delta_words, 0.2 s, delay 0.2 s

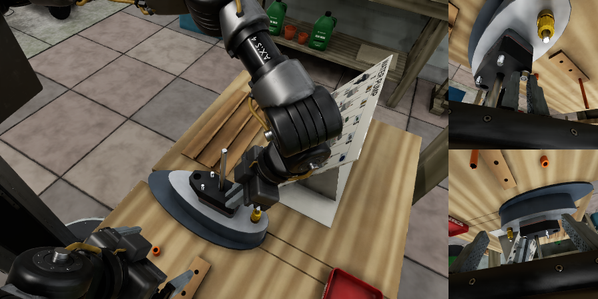R -85 477 158, 35 81 47, -80 0 60, 110. L 43 521 291, -47 88 0, 0 0 -100, 12. Base. Camera 1468, 4 77 63, 100 -5 0

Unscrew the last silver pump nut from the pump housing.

R near 1 L left 2 near 1 tipaway 0 open 10 B500500500
